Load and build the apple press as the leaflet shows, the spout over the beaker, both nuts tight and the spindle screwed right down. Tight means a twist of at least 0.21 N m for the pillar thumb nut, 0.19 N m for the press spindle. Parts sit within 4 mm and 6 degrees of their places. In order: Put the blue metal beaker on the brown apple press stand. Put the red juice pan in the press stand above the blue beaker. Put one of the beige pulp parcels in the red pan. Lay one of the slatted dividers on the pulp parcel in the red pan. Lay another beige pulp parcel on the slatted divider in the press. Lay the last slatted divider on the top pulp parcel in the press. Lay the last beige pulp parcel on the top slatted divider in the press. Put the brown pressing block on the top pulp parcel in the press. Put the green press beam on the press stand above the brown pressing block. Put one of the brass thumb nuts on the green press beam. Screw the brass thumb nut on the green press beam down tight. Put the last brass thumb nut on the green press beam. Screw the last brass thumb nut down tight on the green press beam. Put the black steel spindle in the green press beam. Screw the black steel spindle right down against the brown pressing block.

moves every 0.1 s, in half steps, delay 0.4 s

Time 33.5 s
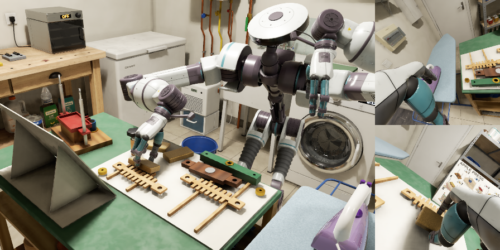C526 R466664499480595477443470423030t522523653i522592654m509554590e438644631 L603604497500600500517500598119t521514652i530370654m506370654e711592495

R502434501m500500496e495470489
R501416503e494460487
R501402503t502522496i503478496m500500496e496458481
R494398508e497458483
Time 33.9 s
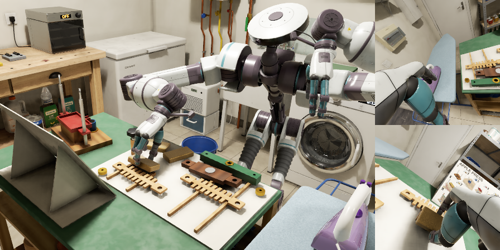C526 R466662499480595477443470423029t521523653i522592654m509554586e438644631 L603604497500600500517500598119t521514652i530370654m506370654e711592495

R477422535501502498500e493464522
R454454565503504495500t502521496i503480496m500501498e490472565
R441480585505506496500t501519496i502482496e489480596
R435496594505506496500t501518497i502483497m500501499e493482611
